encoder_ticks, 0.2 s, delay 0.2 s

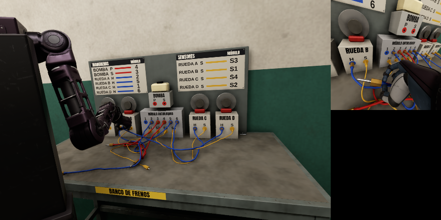R joints -27 6 31 122 -3 -59 74, 305 -400 106, 51 7 -86, 14 -99 0, 1, tips 13 28 91, 19 43 92, 6 38 52, -9 36 47, -18 36 43. Torso joints 883. Base. Camera -688 -198 423, 88 -41 -22, -44 -90 -7
1741,2117,2398,3441,2013,1380,2894,1,13,28,91,19,43,92,6,38,52,-9,36,47,-18,36,43,883,0,0,2048

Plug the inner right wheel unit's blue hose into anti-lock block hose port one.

1771,2130,2365,3428,1888,1303,3034,0,15,35,87,17,36,88,6,38,52,-9,36,47,-18,36,43,882,0,0,2048
